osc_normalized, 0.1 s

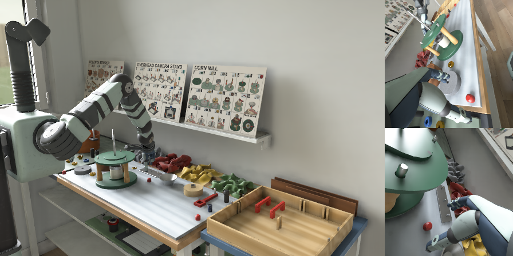R 546 -51 92, 0 0 -100, 75 66 0, 81, tips 13 -7 104, 20 85 105, 5 87 105, -9 34 55. L 317 354 91, 0 0 -100, -64 77 0, 81, tips 13 7 104, 20 -87 105, 5 -87 105, -8 -34 55. Base. Camera -375 -1211 657, 70 66 -25, 68 -73 -1

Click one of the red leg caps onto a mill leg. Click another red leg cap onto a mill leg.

[-0.001, -0.003, -0.026, 0.000, 0.001, 0.027, -0.75, 0.000, 0.011, -0.001, 0.000, -0.010, -0.001, 0.000, -0.007, 0.000, 0.000, 0.000, 0.000, 0.002, -0.006, -0.028, 0.000, 0.001, -0.010, -0.82, 0.003, -0.022, 0.003, 0.001, 0.014, 0.002, 0.000, 0.024, 0.000, 0.000, 0.000, 0.000, 0.000, 0.000, 0.000]
